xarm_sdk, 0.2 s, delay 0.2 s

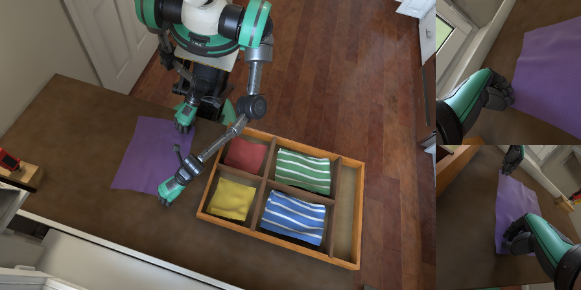R 371 39 745, 0 -1 -100, 96 -29 0, 6, tips 15 37 125, 21 58 125, 4 57 125, -13 58 121, -27 60 109. L 673 74 746, 0 0 -100, -75 66 0, 7, tips 15 -36 125, 21 -58 126, 4 -58 126, -13 -58 122, -27 -60 109. Base. Camera 944 284 1764, -47 -8 -88, -30 95 7
right.set_servo_cartesian([370.8, 39.3, 745.3, -179.9, 0.6, 73.3])
right.set_gripper_position(51)
right.move_thumb(15.5, 36.8, 124.7)
right.move_index(21.0, 57.7, 125.4)
right.move_middle(4.1, 57.5, 125.3)
right.move_ring(-12.6, 57.6, 121.2)
right.move_little(-27.4, 59.8, 109.5)
left.set_servo_cartesian([672.5, 74.1, 745.6, 179.8, -0.2, -131.6])
left.set_gripper_position(62)
left.move_thumb(15.0, -36.2, 124.6)
left.move_index(21.4, -58.4, 125.7)
left.move_middle(4.0, -57.9, 125.8)
left.move_ring(-12.6, -58.1, 121.9)
left.move_little(-27.5, -59.7, 109.0)
base.move(0.0, 0.0, 0.0)

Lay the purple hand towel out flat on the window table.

right.set_servo_cartesian([374.2, 36.4, 756.0, -179.9, 0.1, 75.4])
right.set_gripper_position(59)
right.move_thumb(13.6, 36.0, 124.8)
right.move_index(21.1, 57.1, 125.5)
right.move_middle(4.1, 57.4, 125.8)
right.move_ring(-12.6, 57.4, 121.2)
right.move_little(-27.3, 60.1, 109.5)
left.set_servo_cartesian([672.8, 73.8, 755.0, 179.6, -0.2, -131.3])
left.set_gripper_position(69)
left.move_thumb(14.8, -36.6, 124.0)
left.move_index(21.0, -58.8, 126.2)
left.move_middle(3.9, -58.5, 126.2)
left.move_little(-27.6, -59.7, 108.9)
base.move(-0.1, 0.1, 0.0)
